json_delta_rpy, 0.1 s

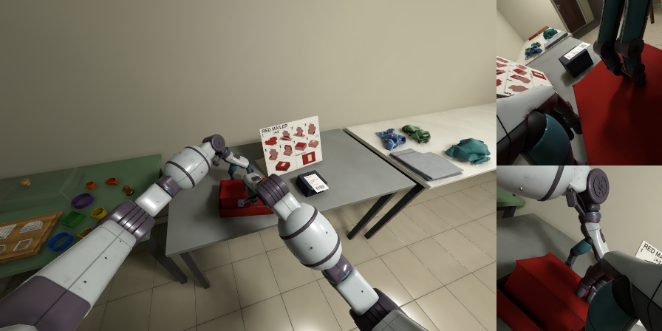R 621 -11 917, 16 5 -99, 95 27 17, 56, tips 21 21 153, 30 97 154, 6 97 154. L 784 40 856, -4 -1 -100, -19 98 0, 47, tips 22 -24 153, 29 -92 155, 6 -92 155. Base. Head 0 42. Camera 156 0 1517, 74 0 -67, 0 -100 0

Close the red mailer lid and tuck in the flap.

{"right": {"position": {"x": -1.1, "y": 0.7, "z": -0.3}, "rotation": {"roll": -0.5, "pitch": 1.9, "yaw": -0.2}, "grip": 0.45, "middle": {"middle_x": -0.1, "middle_y": -1.4, "middle_z": 0.2}}}
